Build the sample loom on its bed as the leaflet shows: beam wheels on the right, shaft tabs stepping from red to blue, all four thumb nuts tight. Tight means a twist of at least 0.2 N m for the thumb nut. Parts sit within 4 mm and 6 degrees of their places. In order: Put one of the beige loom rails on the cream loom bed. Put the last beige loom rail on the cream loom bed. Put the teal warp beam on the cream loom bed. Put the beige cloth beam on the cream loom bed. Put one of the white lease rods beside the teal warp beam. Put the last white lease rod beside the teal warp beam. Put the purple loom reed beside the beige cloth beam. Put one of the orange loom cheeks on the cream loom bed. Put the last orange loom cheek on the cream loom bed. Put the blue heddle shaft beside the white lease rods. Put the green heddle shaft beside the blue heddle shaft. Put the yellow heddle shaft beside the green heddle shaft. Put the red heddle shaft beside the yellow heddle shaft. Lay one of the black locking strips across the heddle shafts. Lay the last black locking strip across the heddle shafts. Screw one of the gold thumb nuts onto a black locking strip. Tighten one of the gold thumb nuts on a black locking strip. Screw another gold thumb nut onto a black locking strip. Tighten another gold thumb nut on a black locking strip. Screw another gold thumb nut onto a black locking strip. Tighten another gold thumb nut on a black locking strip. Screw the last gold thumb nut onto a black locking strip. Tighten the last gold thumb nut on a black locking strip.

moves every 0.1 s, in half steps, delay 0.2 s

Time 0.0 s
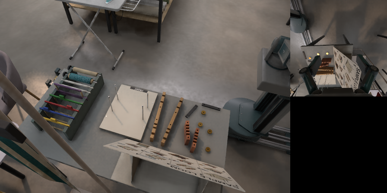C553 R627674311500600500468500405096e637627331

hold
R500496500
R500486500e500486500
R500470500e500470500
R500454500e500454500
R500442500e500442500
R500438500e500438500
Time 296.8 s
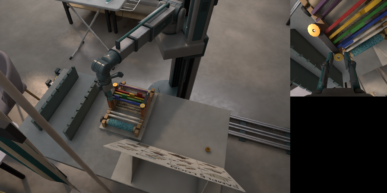C553 R449733426500600500568500427031e463678446

R500500500500348500500
R500500500500348500500
R500500500500348500500
R502500500500350500500
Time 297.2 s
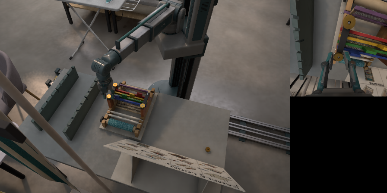C553 R448733426500600500600500507031e463678446

R502500500500350500500
R500500500500350500500
R500500500500348500500
R498500500500348500500
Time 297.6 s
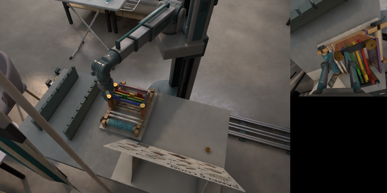C553 R449733425500600500557500582031e463678446

R500500500500348500500
R500500500500358500500
R500500500500400500500
R500500500500446500500
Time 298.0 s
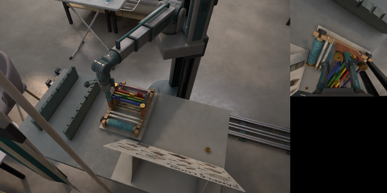C553 R449733425500600500471500596031e463678446

hold
hold
hold
hold
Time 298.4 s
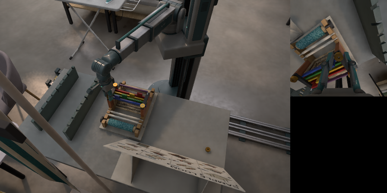C553 R450733425500600500432500573031e463678446

R500500500500550500469
R500500500500600500500
R500500500500638500500
R502500500500648500500
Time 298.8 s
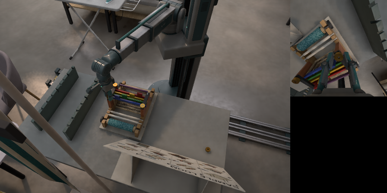C553 R450733425500600500443500582027e463678446

R502500500500650500500
R502500500500652500500
R502500500500652500500
R502500500500652500500
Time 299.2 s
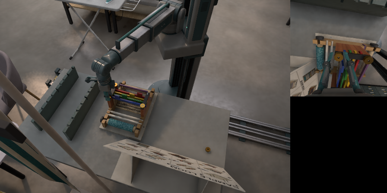C553 R449733425500600500526500597025e463678446

R502500500500650500500
R502500500500650500500
R502500500500652500500
R502500500500652500500
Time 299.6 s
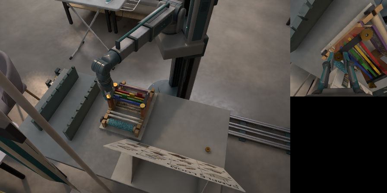C553 R448733426500600500592500540025e463678446

R502500500500652500500
R500500500500650500500
R500500500500650500500
R500500500500652500500
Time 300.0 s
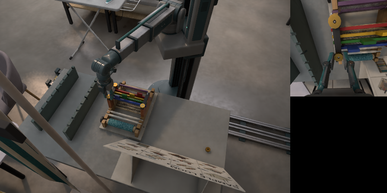C553 R448733426500600500588500453025e463678447

R500500500500652500500
R500500500500646500500
R500500500500618500500
R500500500500472500500
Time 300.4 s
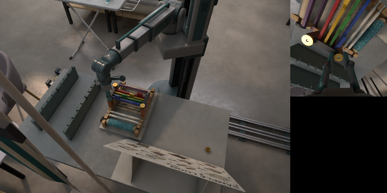C553 R449733427500600500519500402025e463678447

hold
hold
hold
hold
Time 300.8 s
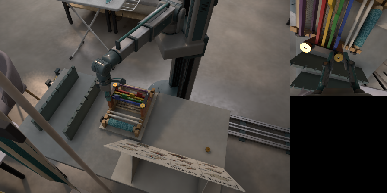C553 R449733427500600500513500401025e463678447

R500498500500512500500
R500498500500524500500
R500498500500526500500
hold
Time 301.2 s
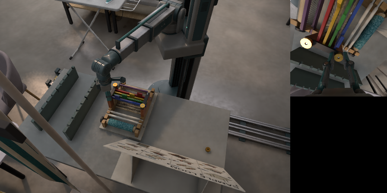C553 R449733427500600500519500402024e463678447

hold
hold
hold
hold
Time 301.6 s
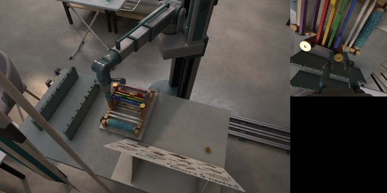C553 R449733427500600500511500401024e463678447

hold
R500496500
hold
hold
R500496500500502500514
R500496500500502500507
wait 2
R500490500
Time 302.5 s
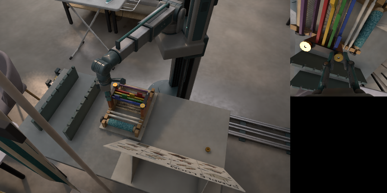C553 R449733427500600500510500400027e463678447

R502472500
R519456492500496500500
R550454476500488500500
R580462459500476500500
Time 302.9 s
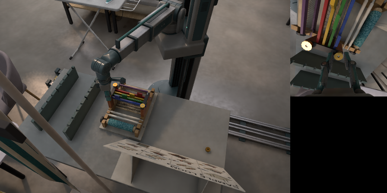C553 R449731427500600500509500400031e463676447

R605474448500466500500
R614486445500458500500
R621494448500454500500
R621500450500452500500
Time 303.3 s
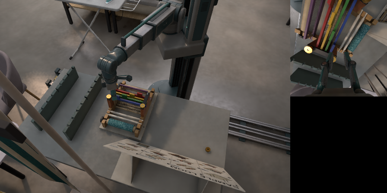C553 R460724421500600500521500402031e473670442

R619504450500450500500
R617506450500450498500
R615510449500450498500
R615514449500450498500
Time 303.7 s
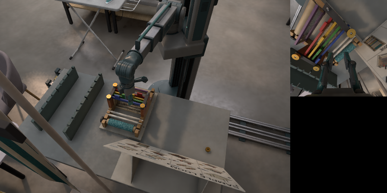C553 R481723412499600500547501412031e491670434

R615516449500450500500
R613518449500450500500
R611522447500452498500
R610526445500452498500
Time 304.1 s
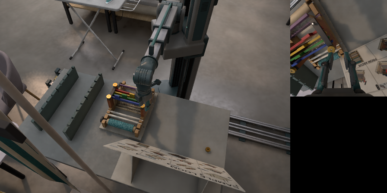C553 R501725403499600500571501430031e508672426

R610530445500450498500
R610534445500450500500
R609536447498450500500
R605542450498450498500
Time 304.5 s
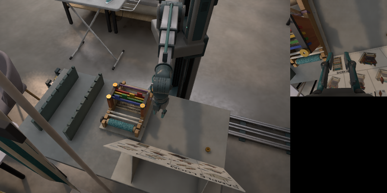C553 R520730394500600500589501454031e524675418

R603546450500450498500
R603548450500450498500
R605552448500450500500
R605554448500452500500
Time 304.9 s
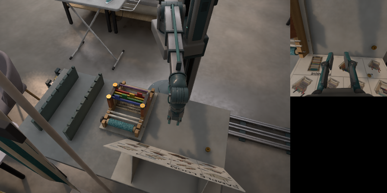C553 R538737385500600500598500482031e540681410

R603556448500452500500
R603558450500450498500
R603556452500450498500
R603558452500454498500
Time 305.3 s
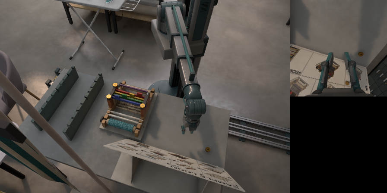C553 R556746376499600500599501512031e556689400

R601556452500462500500
R592550457498474500500
R577540465498486500500
R552528478
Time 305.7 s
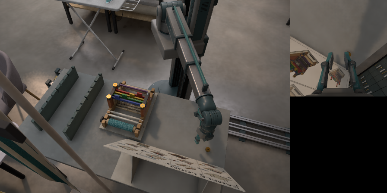C553 R574756367500600500592500539031e571698392

R529518489
R510512497
hold
hold
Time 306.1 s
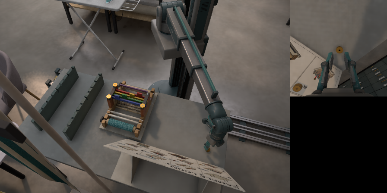C553 R585762362499600499590501544031e581703387

hold
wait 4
R500502500
hold
hold
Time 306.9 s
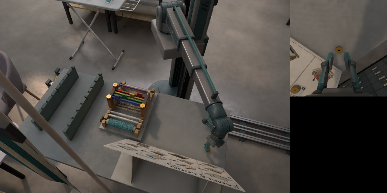C553 R585762362500600499590500544031e581704387

hold
R500512502500500500505
R502524504
R502538504
R502544504
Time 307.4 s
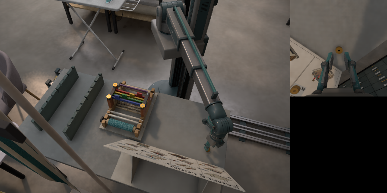C553 R585763363500600499590501544031e581704387

R500542502
R500536500
hold
hold
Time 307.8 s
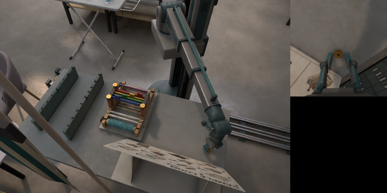C553 R585770363500600499590501544036e581710388

R500502500
hold
hold
R500500500500500500464
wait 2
